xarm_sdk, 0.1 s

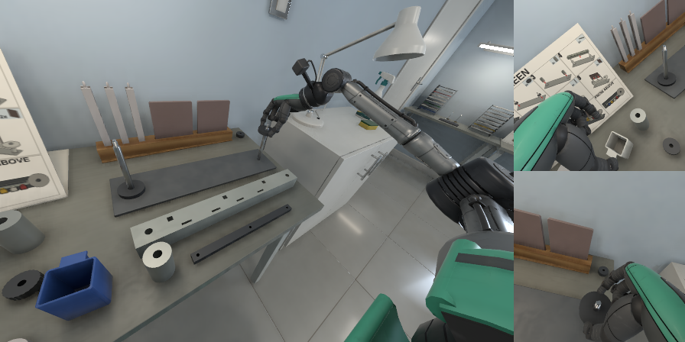R 616 -397 135, 5 37 -93, 99 -14 0, 29, tips 15 16 124, 15 76 125, 6 45 63, -10 43 56, -22 42 51. L 500 221 192, -2 -14 -99, -99 17 -1, 43, tips 15 -7 124, 15 -87 125, 6 -43 74, -10 -41 66, -21 -39 60. Base. Head -35 22. Camera 239 -53 366, 57 -53 -63, -53 -82 21
right.set_servo_cartesian([616.1, -397.1, 135.2, -179.7, -22.0, 81.7])
right.set_gripper_position(261)
right.move_thumb(14.9, 15.9, 124.3)
right.move_index(14.7, 76.3, 125.1)
right.move_middle(6.2, 44.5, 63.0)
right.move_ring(-10.1, 42.9, 55.9)
right.move_little(-21.8, 41.6, 50.9)
left.set_servo_cartesian([499.6, 220.7, 192.2, -179.7, -8.1, -99.8])
left.set_gripper_position(383)
left.move_thumb(15.0, -6.7, 124.0)
left.move_index(15.0, -86.6, 125.2)
left.move_middle(6.1, -43.4, 74.3)
left.move_ring(-9.7, -40.5, 66.3)
left.move_little(-20.9, -39.4, 59.6)
base.move(0.0, 0.0, 0.0)
head.move(-34.9, 22.0)

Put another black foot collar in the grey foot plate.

right.set_servo_cartesian([615.8, -398.0, 128.7, -179.8, -22.0, 81.7])
right.set_gripper_position(126)
right.move_thumb(15.6, 28.8, 122.4)
right.move_index(15.9, 64.0, 123.2)
right.move_middle(6.2, 44.6, 63.0)
right.move_ring(-10.2, 43.2, 55.7)
right.move_little(-21.2, 40.8, 51.5)
left.set_gripper_position(379)
left.move_thumb(15.5, -7.2, 124.1)
left.move_index(15.0, -86.8, 125.2)
left.move_middle(6.1, -42.7, 74.0)
left.move_little(-21.2, -39.5, 59.3)
